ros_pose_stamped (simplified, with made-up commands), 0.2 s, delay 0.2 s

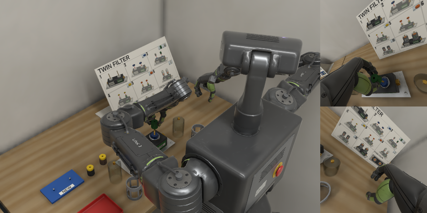R 426 -411 953, 0 1 -100, 100 -2 0, 42, tips 15 18 125, 23 75 125, 6 75 125, -10 40 66, -21 39 60. L 460 -132 961, 1 0 -100, -94 -34 -1, 20, tips 15 -28 124, 24 -64 125, 7 -64 125, -10 -43 56, -22 -42 51. Base. Camera -261 610 1862, 53 -57 -62, -73 -69 1
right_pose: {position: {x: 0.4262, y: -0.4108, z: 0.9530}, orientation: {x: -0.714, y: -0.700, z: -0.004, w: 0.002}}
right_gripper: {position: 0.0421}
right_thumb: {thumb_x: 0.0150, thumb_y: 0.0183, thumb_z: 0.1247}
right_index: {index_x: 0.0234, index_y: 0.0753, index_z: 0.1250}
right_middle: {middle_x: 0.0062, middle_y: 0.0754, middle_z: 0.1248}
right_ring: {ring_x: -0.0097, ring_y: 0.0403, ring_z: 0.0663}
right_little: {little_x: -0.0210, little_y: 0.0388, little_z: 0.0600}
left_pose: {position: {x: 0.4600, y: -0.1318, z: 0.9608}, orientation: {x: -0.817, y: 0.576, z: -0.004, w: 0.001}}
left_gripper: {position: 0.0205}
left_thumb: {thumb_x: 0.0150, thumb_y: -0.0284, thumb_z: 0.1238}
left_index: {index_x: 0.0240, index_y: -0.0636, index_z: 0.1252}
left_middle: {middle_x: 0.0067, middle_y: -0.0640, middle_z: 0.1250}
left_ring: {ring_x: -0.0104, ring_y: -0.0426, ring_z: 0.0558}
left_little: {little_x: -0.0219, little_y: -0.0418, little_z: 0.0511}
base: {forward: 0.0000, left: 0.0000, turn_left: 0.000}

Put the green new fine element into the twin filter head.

right_pose: {position: {x: 0.4262, y: -0.4109, z: 0.9529}, orientation: {x: -0.714, y: -0.700, z: -0.004, w: 0.002}}
right_gripper: {position: 0.0426}
right_index: {index_x: 0.0234, index_y: 0.0758, index_z: 0.1250}
right_middle: {middle_x: 0.0061, middle_y: 0.0754, middle_z: 0.1247}
right_ring: {ring_x: -0.0097, ring_y: 0.0404, ring_z: 0.0663}
right_little: {little_x: -0.0208, little_y: 0.0387, little_z: 0.0600}
left_pose: {position: {x: 0.4601, y: -0.1327, z: 0.9301}, orientation: {x: -0.817, y: 0.576, z: -0.003, w: 0.001}}
left_gripper: {position: 0.0059}
left_thumb: {thumb_x: 0.0160, thumb_y: -0.0400, thumb_z: 0.1209}
left_index: {index_x: 0.0231, index_y: -0.0583, index_z: 0.1237}
left_middle: {middle_x: 0.0065, middle_y: -0.0591, middle_z: 0.1233}
left_ring: {ring_x: -0.0106, ring_y: -0.0428, ring_z: 0.0553}
left_little: {little_x: -0.0212, little_y: -0.0410, little_z: 0.0520}
base: {forward: 0.0000, left: -0.0001, turn_left: 0.000}
